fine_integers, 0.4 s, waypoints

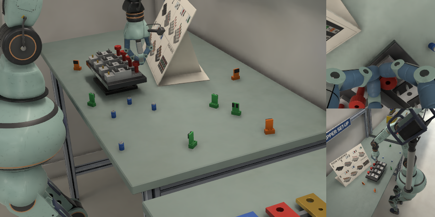R 364 8 108, 1 0 -100, -97 -26 -1, 5, tips 0 -9 142, 11 0 140, -11 -5 138. Base. Camera -180 -1578 724, 33 84 -43, 92 -39 -6
36397,779,10759,-24833,19099,-168,510,0,-918,14191,1053,-28,13984,-1104,-455,13826,0,0,0

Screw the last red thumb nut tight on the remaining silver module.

36171,775,10850,-24878,19053,-150,4680,0,-2859,14662,2581,1583,14718,-2796,1738,14759,-11,7,2
